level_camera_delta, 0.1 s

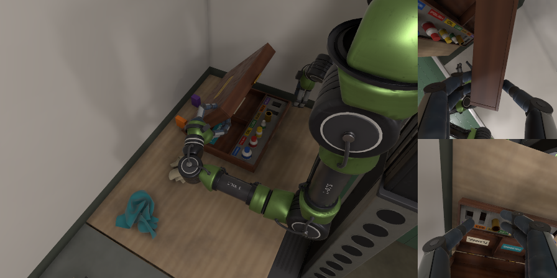R 323 826 836, -15 98 8, -17 6 -98, 45, tips 0 -31 145, 12 30 147, -12 31 147. L 12 728 669, 57 20 80, -57 -60 56, 46, tips 0 32 145, 12 -31 147, -12 -30 147. Base. Camera 983, -3 79 61, 100 3 0

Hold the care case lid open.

R500500500t500500500i500500500m500500500 L518515488506501510485t500489498i500509498m500508498 B500500500
